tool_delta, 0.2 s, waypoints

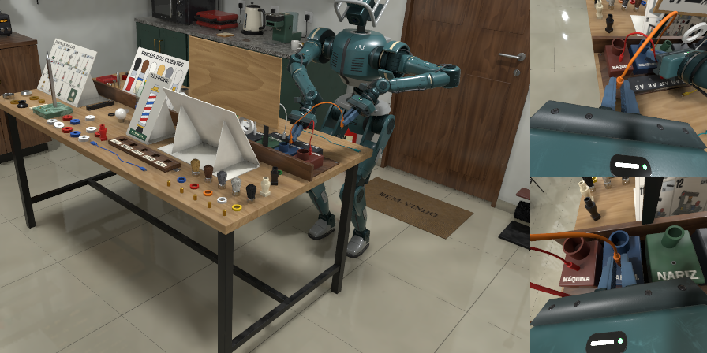R 145 775 1927, -44 60 -67, -83 0 55, 10. L 349 691 1916, -70 61 -38, -47 0 88, 10. Base. Camera 872, 2 44 90, 100 -4 0

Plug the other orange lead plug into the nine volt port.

R493500506500500500490 L500500500500500500490 B500500500
